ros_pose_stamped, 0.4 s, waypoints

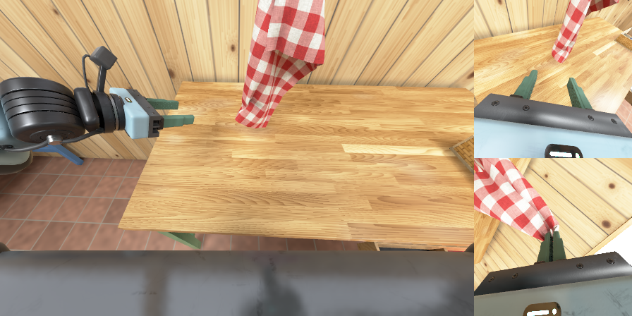R 602 -86 1327, 88 0 -47, 30 77 56, 3. L 507 135 1004, 59 -66 -47, -74 -67 0, 60. Base. Head 0 55. Camera 203 0 1249, 57 0 -82, 0 -100 0
right_pose: {position: {x: 0.6017, y: -0.0859, z: 1.3275}, orientation: {x: 0.293, y: 0.807, z: 0.174, w: 0.483}}
right_gripper: {position: 0.0035}
left_pose: {position: {x: 0.5068, y: 0.1345, z: 1.0041}, orientation: {x: 0.782, y: -0.349, z: 0.472, w: 0.209}}
left_gripper: {position: 0.0597}
base: {forward: 0.0000, left: 0.0000, turn_left: 0.000}
head: {pan: 0.001, tilt: 0.960}

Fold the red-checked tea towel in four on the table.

right_pose: {position: {x: 0.6017, y: -0.0859, z: 1.3276}, orientation: {x: 0.293, y: 0.806, z: 0.175, w: 0.483}}
right_gripper: {position: 0.0003}
left_pose: {position: {x: 0.5067, y: 0.1343, z: 1.0040}, orientation: {x: 0.782, y: -0.349, z: 0.472, w: 0.209}}
base: {forward: -0.0002, left: -0.0002, turn_left: 0.000}
